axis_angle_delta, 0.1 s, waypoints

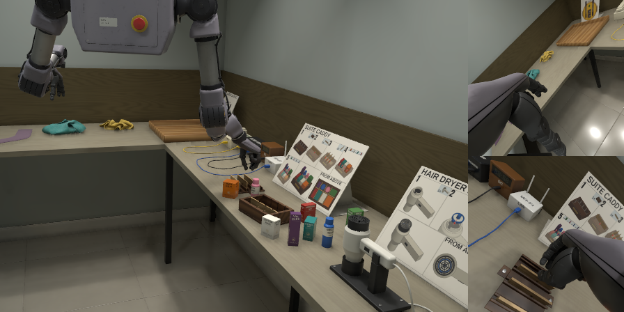R 407 -435 91, 0 0 -100, 36 -93 0, 9, tips 15 35 124, 22 59 125, 5 59 125, -11 40 66, -27 38 60. L 593 425 327, 0 0 -100, -100 0 0, 96, tips 15 12 123, 26 -105 124, 5 -106 125, -16 -106 122, -40 -102 103. Base. Camera -1449 -273 668, 96 -5 -28, -4 -100 5

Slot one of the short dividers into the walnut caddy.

right position: 0.1 0.0 -1.2; rotation: -0.14 0.01 -0.99 1.0; gripper: 0.8; thumb: 0.0 0.1 0.0; index: 0.0 0.0 0.0; middle: 0.0 0.1 0.0; ring: 0.0 0.0 -0.1; little: 0.0 0.0 0.0
left position: 0.0 0.0 0.0; rotation: -0.89 0.46 0.05 0.1
base: 0.0 0.0 0.0
